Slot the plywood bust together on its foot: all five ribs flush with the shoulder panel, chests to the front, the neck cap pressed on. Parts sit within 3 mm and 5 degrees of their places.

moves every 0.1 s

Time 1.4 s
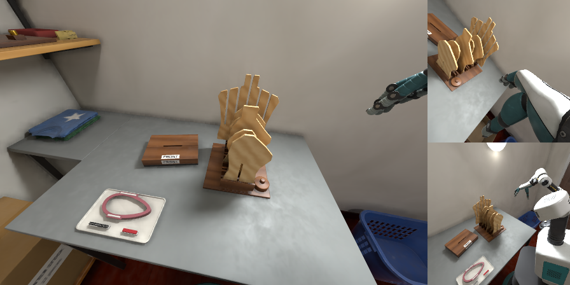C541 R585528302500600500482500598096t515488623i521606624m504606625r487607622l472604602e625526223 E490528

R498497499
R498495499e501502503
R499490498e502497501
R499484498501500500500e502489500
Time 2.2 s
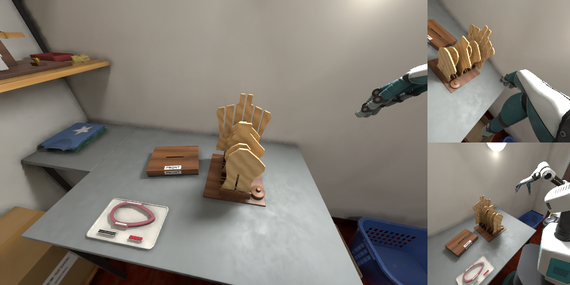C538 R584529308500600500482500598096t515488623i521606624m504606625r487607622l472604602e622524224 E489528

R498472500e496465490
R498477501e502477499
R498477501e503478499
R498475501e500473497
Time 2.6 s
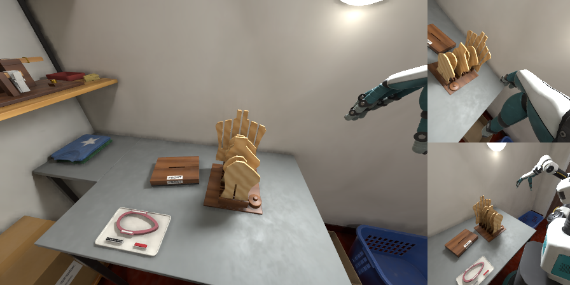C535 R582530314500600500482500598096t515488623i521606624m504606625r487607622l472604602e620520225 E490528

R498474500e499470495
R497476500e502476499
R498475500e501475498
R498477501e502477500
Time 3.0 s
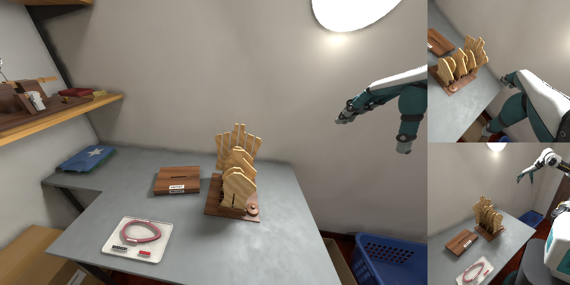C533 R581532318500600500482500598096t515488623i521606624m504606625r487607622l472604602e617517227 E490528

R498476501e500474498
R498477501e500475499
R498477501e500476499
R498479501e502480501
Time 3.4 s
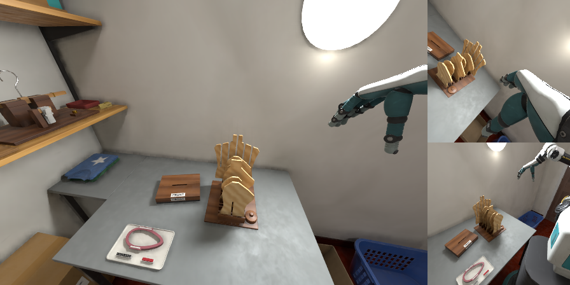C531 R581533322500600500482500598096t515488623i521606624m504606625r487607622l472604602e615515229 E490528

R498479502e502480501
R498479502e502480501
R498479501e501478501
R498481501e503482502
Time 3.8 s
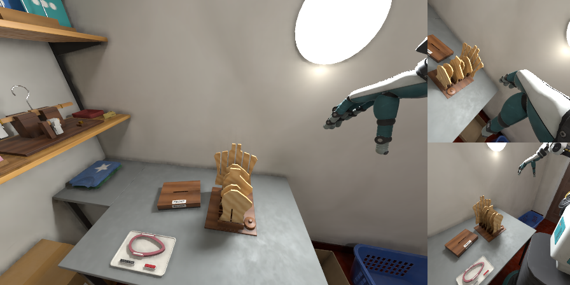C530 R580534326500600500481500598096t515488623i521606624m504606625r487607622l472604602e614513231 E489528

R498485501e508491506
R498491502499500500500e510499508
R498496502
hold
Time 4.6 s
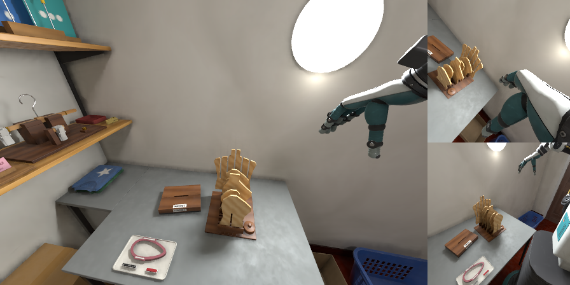C529 R579537327500600499482501598096t515488623i521606624m504606625r487607622l472604602e615515234 E490528

E512504
E534512
E564522
E595532
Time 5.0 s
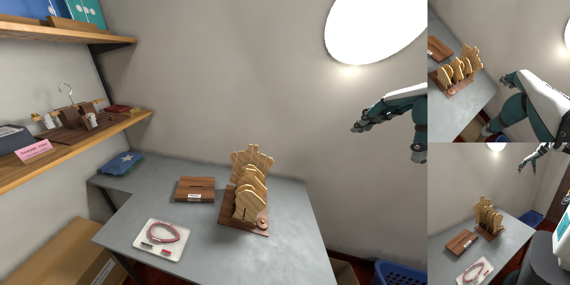C532 R595536313500600499498501600096t515488623i521606624m504606625r487607622l472604602e615513215 E499531

E622541
E643548
E657553
E661554
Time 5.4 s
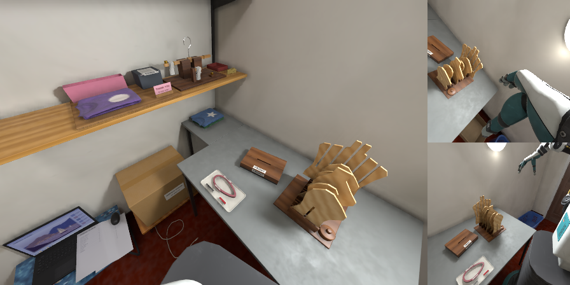C542 R624532257499600500549501587096t515488623i521606624m504606625r487607622l472604602e592510162 E530541

E657553
E645549
E625542
E598533
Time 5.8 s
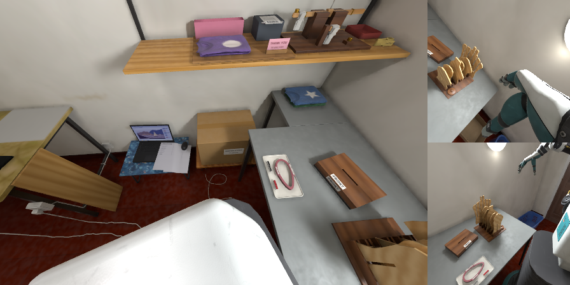C554 R615529180499600500592501540096t515488623i521606624m504606625r487607622l472604602e531507125 E567554

E567522
hold
hold
hold
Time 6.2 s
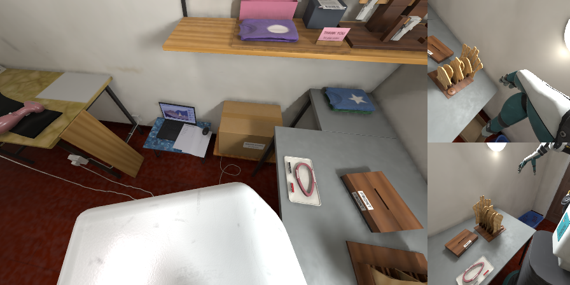C558 R599528157499600500598501518096t515488623i521606624m504606625r487607622l472604602e505506122 E580558

hold
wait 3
E495499
E481497
E457492
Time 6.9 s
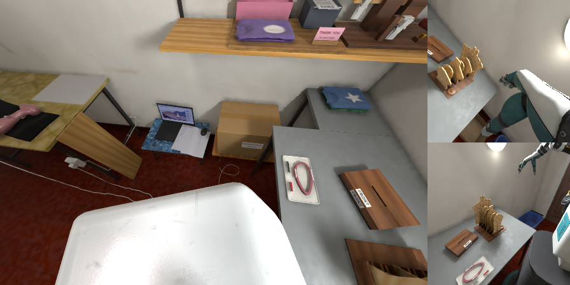C557 R602528161499600500598501522096t515488623i521606624m504606625r487607622l472604602e510506122 E578558

E428486
E400481
E375476
E356472
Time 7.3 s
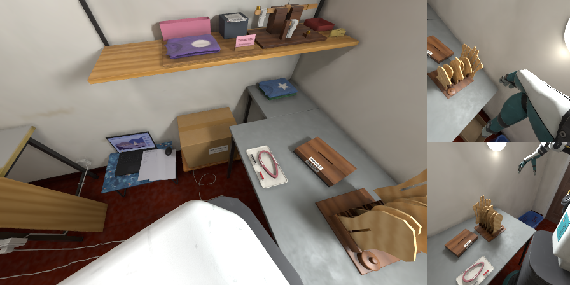C554 R622529200499600500584501555096t515488623i521606624m504606625r487607622l472604602e550507131 E557554

E341469
E332467
E329466
E332467
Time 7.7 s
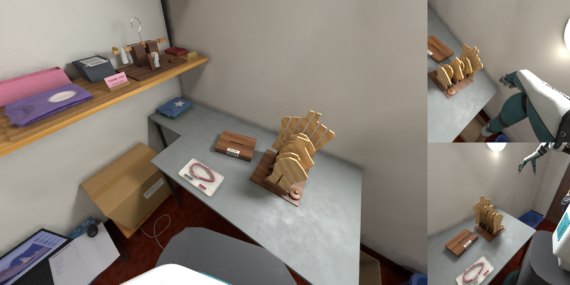C546 R610531295500600499519501598096t515488623i521606624m504606625r487607622l472604602e609509195 E511545

E343469
E359473
E381477
E407482
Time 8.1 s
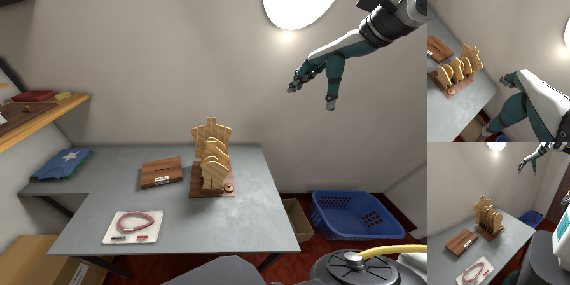C539 R555533344500600499460501592096t515488623i521606624m504606625r487607622l472604602e611511261 E477538

E437488
hold
hold
hold
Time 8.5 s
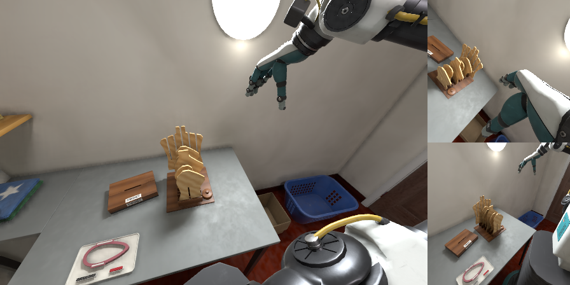C537 R536534351500600499446501584096t515488623i521606624m504606625r487607622l472604602e605511278 E467536

hold
hold
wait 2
B500502501
B500510505
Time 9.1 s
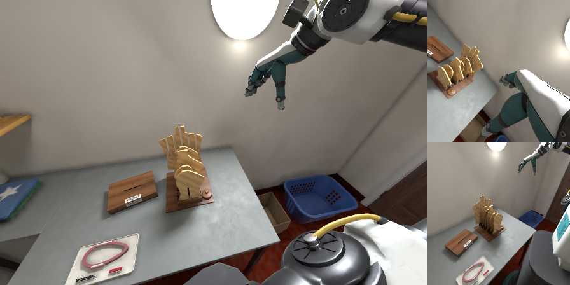C537 R536534351500600499445501584096t515488623i521606624m504606625r487607622l472604602e605511278 E467536

B499522510
B499535516
B498546521
R493495498 B498554524
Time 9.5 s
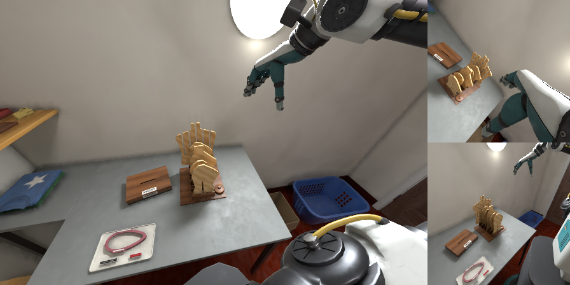C538 R535534350500600499445501584096t515488623i521606624m504606625r487607622l472604602e606509277 E467536

R495495500 B497558526
R499497502 B497559527
R502500502 B497557526
B498551523
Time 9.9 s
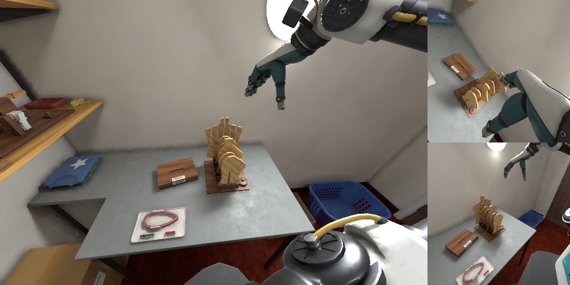C537 R536534351500600499445501584096t515488623i521606624m504606625r487607622l472604602e606511279 E467536

R501499501 B498542520
B499533515
B500520509
hold
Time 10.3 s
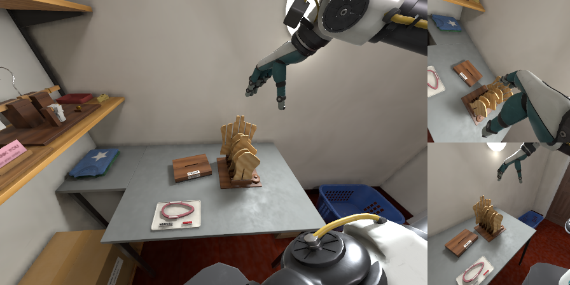C537 R537533352500600500445501584096t515488623i521606624m504606625r487607622l472604602e608513281 E467536

hold
hold
hold
hold
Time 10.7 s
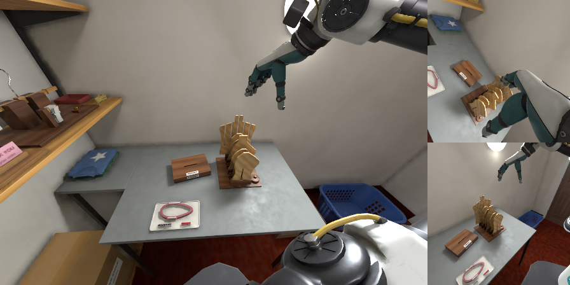C537 R536534351500600499445501584096t515488623i521606624m504606625r487607622l472604602e604512278 E467536

hold
hold
hold
hold
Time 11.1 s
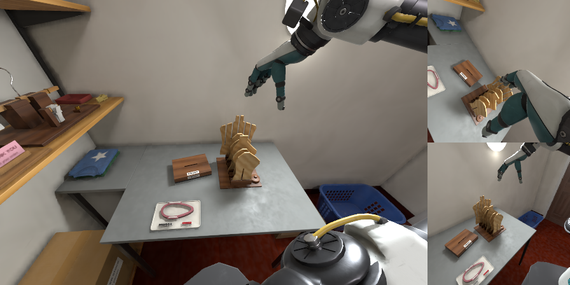C537 R536534351500600499445501584096t515488623i521606624m504606625r487607622l472604602e605512279 E467536

R498502507500501500500t500502500i500499500m500499500r500499500l500499500
R497505513500503500500t500508502i500496501m500498500r500497500l500498501
R495510523500505500500i500495501m500495500r500497500l500498501
R495513531500507500500t500502501m500495500r500496500l500498501
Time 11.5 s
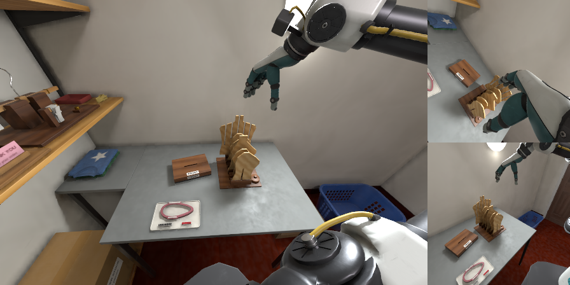C537 R535537358500600499450501586093t515495625i521601625m504603625r488604622l472602603e604512282 E467536

R496515534500507499500t500504501i500497501m500499500r500497500l500498501
R498515534501507499500t500501500i500498500m500496500r500496500l500499501
R498514535501507500500t500506501i500497501m500498500r500497500l500498502
R498513535501508500500t500501499i500497500m500496500r500496500l501500500
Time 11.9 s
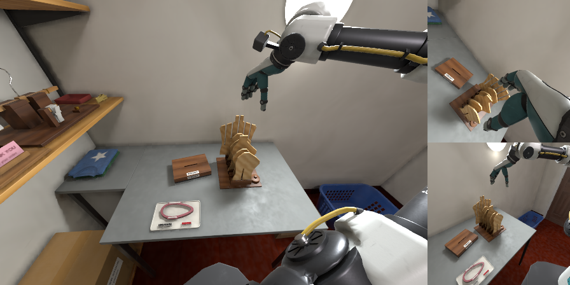C537 R535544372500600499459501591086t515498625i521598626m504599625r488599622l472600605e599508289 E467536

R497513535501508500500t500505500i500497500r500497500l500496502
R496513534501507500500t500516501i500491501m500495500r500495500l500495502
R496513533501507500500t500501499i500498499
R496513533500508500500t500506500i500497500r500495500l500496502
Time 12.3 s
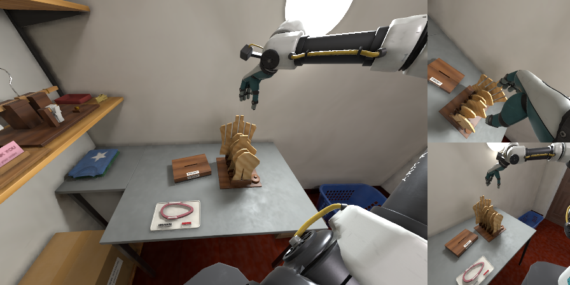C537 R534550387500600499469501595072t515506625i521592626m504595625r488594622l472595607e589501295 E467536

R496514534501508500500t500495499i500501499m500496500r500497500
R496514535501507500500t500506500i500497500r500496500l500496502
R497515534501507500500t501519499i500490501m500493500
R497515533501508500500t500501499i500496500r500496500l501496501
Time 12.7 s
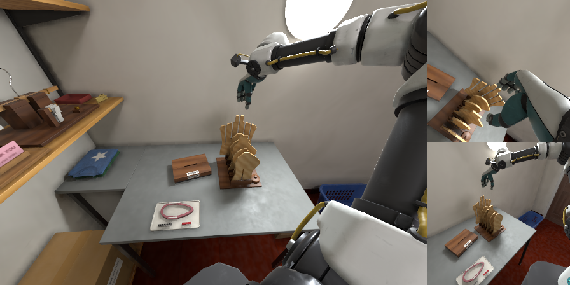C537 R533557401500600499479501598057t516516625i521586626m504589625r488590622l472591609e576496303 E467536

R498514532501508500500t500496499i500502499m500499500
R498513531501507500500t500499499i500498499m500496500r500495500l500496500
R497515531501506500500t500498500i500497500
R497517530501506500500t500502500i500495500m500495500r500495500l500496500
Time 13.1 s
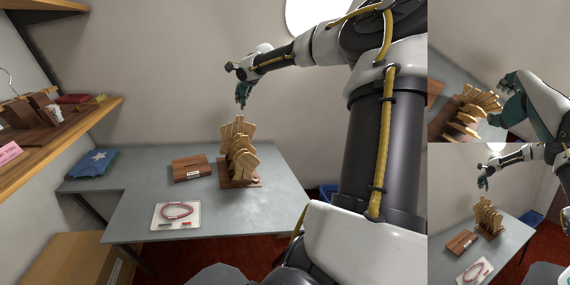C537 R533564415500600499489501599058t515512624i521584626m504585625r488585622l472586609e562497313 E467536

R498520528t500502500i500499500m500499500
R498523525501503500500t500510500i500497500m500499500r500496500l500497500
R499523521t500504500m500499500
R499519516t500511499i500492500m500495500r500498500l500498500
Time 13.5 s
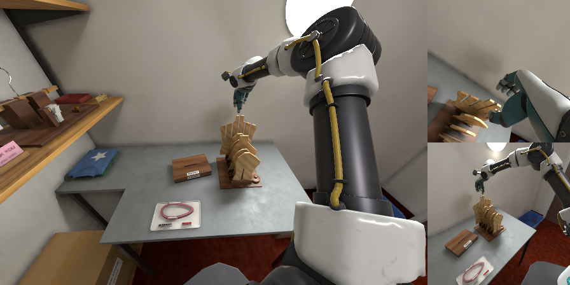C537 R532574425500600499492501600050t516518624i521581626m504583625r488581622l472583609e550504322 E467536

R499513511t500499500i500499500m500499500
R499508507t499496500i500499500m500497500
hold
Rt500496500
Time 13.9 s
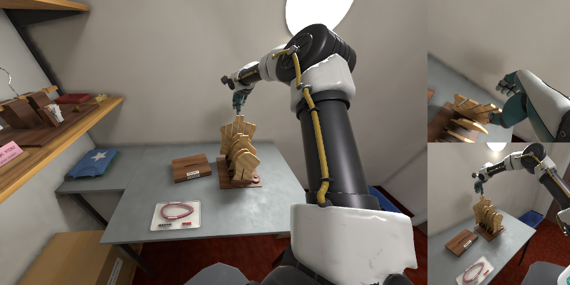C537 R532578428500600500492500600049t515515624i521579626m504580625r488580622l473582609e546508326 E467536

hold
hold
hold
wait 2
R499497496
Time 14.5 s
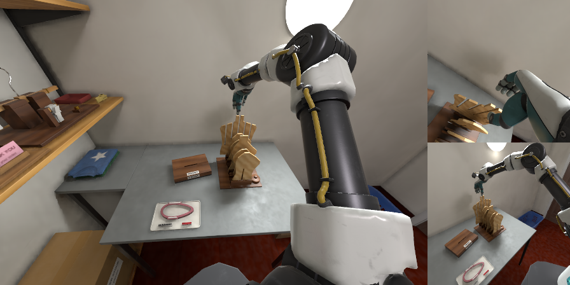C537 R532578428500600500492500600050t515514624i521579626m504579625r488580622l473582609e546508326 E467536

hold
hold
R500498497
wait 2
R500495493
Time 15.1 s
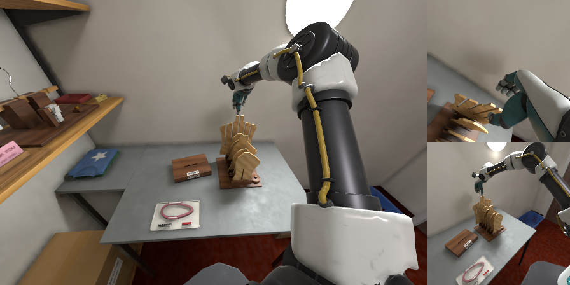C537 R532577428500600500492500600050t515514624i521579626m504579625r488580622l473582609e546507325 E467536

R502491488
R503485480
R504481473
R504478468
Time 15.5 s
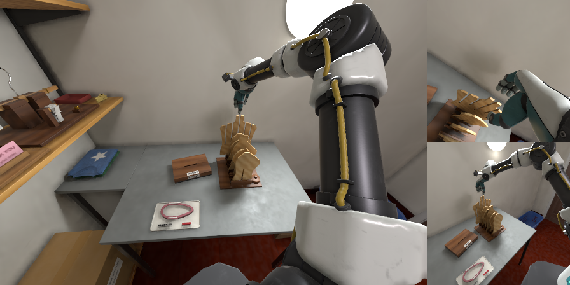C537 R533574423500600500492500600050t515514624i521579626m504579625r488580622l473582609e555502320 E467536

R504479468
R503480470
R502481473
R501482476
